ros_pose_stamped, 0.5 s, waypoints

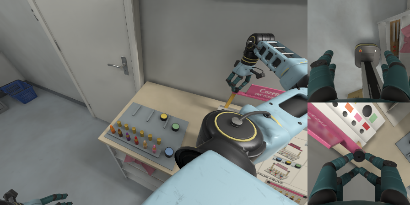R 106 -736 217, 0 1 -100, 53 85 0, 20, tips 19 -17 130, 19 19 131, -19 6 127, -19 -5 126. L 383 149 62, 0 0 -100, 0 -100 0, 112, tips 19 66 131, 19 -66 131, -19 -66 131, -19 66 131. Base. Head -50 45. Camera 103 -65 611, 45 -55 -70, -77 -64 0
right_pose: {position: {x: 0.1064, y: -0.7363, z: 0.2165}, orientation: {x: -0.273, y: -0.962, z: -0.002, w: 0.002}}
right_gripper: {position: 0.0200}
right_thumb: {thumb_x: 0.0191, thumb_y: -0.0171, thumb_z: 0.1303}
right_index: {index_x: 0.0186, index_y: 0.0191, index_z: 0.1309}
right_middle: {middle_x: -0.0186, middle_y: 0.0061, middle_z: 0.1266}
right_ring: {ring_x: -0.0186, ring_y: -0.0049, ring_z: 0.1265}
left_pose: {position: {x: 0.3826, y: 0.1492, z: 0.0617}, orientation: {x: -1.000, y: 0.000, z: 0.001, w: 0.000}}
left_gripper: {position: 0.1117}
left_thumb: {thumb_x: 0.0186, thumb_y: 0.0661, thumb_z: 0.1310}
left_index: {index_x: 0.0186, index_y: -0.0661, index_z: 0.1310}
left_middle: {middle_x: -0.0186, middle_y: -0.0661, middle_z: 0.1310}
left_ring: {ring_x: -0.0186, ring_y: 0.0662, ring_z: 0.1310}
base: {forward: 0.0000, left: 0.0000, turn_left: 0.000}
head: {pan: -0.880, tilt: 0.778}

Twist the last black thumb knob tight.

right_pose: {position: {x: 0.1009, y: -0.7423, z: 0.2166}, orientation: {x: -0.475, y: -0.880, z: 0.000, w: -0.001}}
right_gripper: {position: 0.0051}
right_thumb: {thumb_x: 0.0190, thumb_y: -0.0044, thumb_z: 0.1254}
right_index: {index_x: 0.0186, index_y: -0.0030, index_z: 0.1219}
right_middle: {middle_x: -0.0186, middle_y: -0.0017, middle_z: 0.1228}
right_ring: {ring_x: -0.0186, ring_y: 0.0031, ring_z: 0.1225}
left_pose: {position: {x: 0.3826, y: 0.1493, z: 0.0618}, orientation: {x: -1.000, y: 0.000, z: 0.001, w: 0.000}}
base: {forward: 0.0001, left: 0.0001, turn_left: 0.000}
